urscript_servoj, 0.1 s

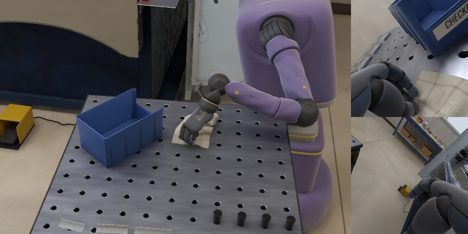R joints 125 3 -68 111 81 -115 103, 412 36 1049, 0 0 -100, 100 0 0, 83, tips 17 -11 104, 26 92 107, 7 92 107. L joints -32 55 60 123 43 -87 56, 361 613 814, 2 -1 -100, -54 -84 0, 5, tips 17 -30 104, 26 -50 105, 7 -50 105. Torso joints 180. Camera 217 1809 1815, 13 -79 -60, -98 -18 2
servoj([2.1833, 0.0508, -1.1808, 1.9346, 1.4139, -2.0154, 1.7905]) # right
rq_move(0) # right
set_thumb([0.017, -0.011, 0.104]) # right
set_index([0.026, 0.092, 0.107]) # right
set_middle([0.007, 0.092, 0.107]) # right
servoj([-0.5659, 0.9608, 1.0447, 2.1537, 0.7564, -1.5145, 0.9767]) # left
rq_move(240) # left
set_thumb([0.017, -0.030, 0.104]) # left
set_index([0.026, -0.050, 0.105]) # left
set_middle([0.007, -0.050, 0.105]) # left
set_torso([0.180])

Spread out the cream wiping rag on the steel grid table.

servoj([2.1841, 0.0500, -1.1806, 1.9332, 1.4141, -2.0156, 1.7900]) # right
servoj([-0.5635, 0.9483, 1.0774, 2.0671, 0.7777, -1.4701, 0.8850]) # left
rq_move(229) # left
set_thumb([0.017, -0.029, 0.105]) # left
set_index([0.026, -0.051, 0.105]) # left
set_middle([0.007, -0.052, 0.107]) # left
